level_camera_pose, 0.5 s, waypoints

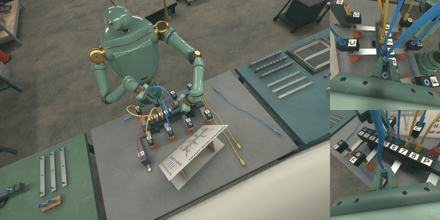R -195 931 602, 68 68 -28, -38 0 -92, 15. L -63 935 513, -72 68 -10, -14 0 99, 15. Base. Camera 1087, -11 87 48, 99 13 0
R451733401568568472462500408015 L484734378428568490486500599015 B500500500

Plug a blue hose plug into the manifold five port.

R451737401567569473462500408000 L485737379428569490486500599000
